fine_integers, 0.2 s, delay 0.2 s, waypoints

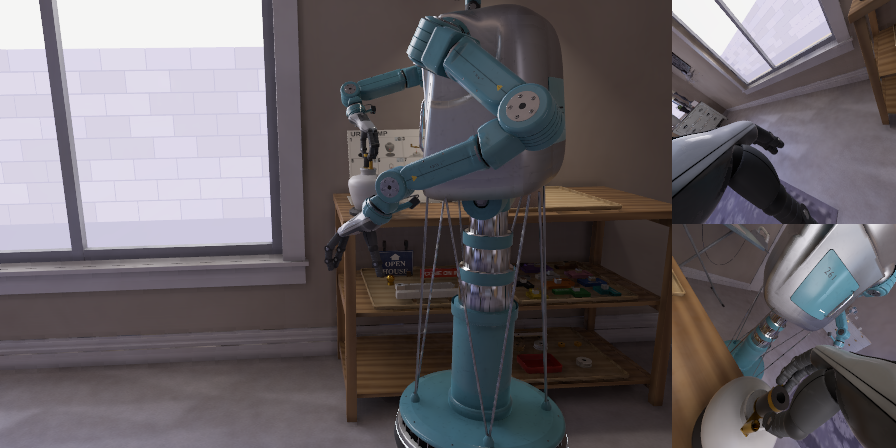R 462 -187 940, 0 0 -100, -81 58 0, 40, tips 15 19 124, 24 74 125, 7 74 125. L 179 374 748, 0 0 -100, -100 0 0, 96, tips 15 12 123, 21 -106 124, 4 -106 125. Base. Camera -387 1330 1097, 53 -82 -22, -84 -54 -2
46171,-18726,94001,14303,-27944,-47,3964,1492,1944,12412,2387,7418,12516,654,7397,12527,17949,37378,74755,22216,-22212,2,9600,1514,1199,12309,2122,-10566,12424,411,-10620,12530,0,0,0

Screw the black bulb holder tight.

46267,-18706,93934,14177,-28019,-36,2576,1497,2591,12412,2385,6720,12514,652,6523,12524,17994,37383,74800,22215,-22214,0,9600,1513,1197,12310,2122,-10566,12424,411,-10620,12530,-51,-40,-5
